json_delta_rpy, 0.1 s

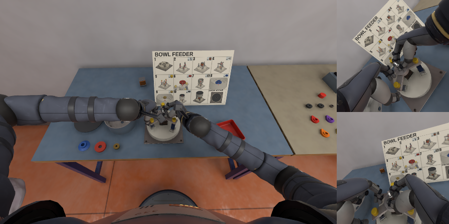R 503 21 136, 19 75 -64, 97 -24 1, 9, tips 15 33 124, 24 56 126, 6 57 125, -10 43 56, -22 41 51. L 470 77 134, 0 0 -100, -95 32 0, 39, tips 15 -19 124, 24 -74 125, 7 -73 125, -10 -40 66, -21 -39 60. Base. Head 0 55. Camera 121 0 680, 58 0 -82, 0 -100 0

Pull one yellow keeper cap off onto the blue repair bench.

{"right": {"position": {"x": 0.0, "y": 0.1, "z": -2.6}, "grip": 0.00}, "left": {"position": {"x": -0.1, "y": 0.0, "z": -2.6}, "grip": 0.38, "thumb": {"thumb_x": 0.0, "thumb_y": 1.8, "thumb_z": 0.1}}}
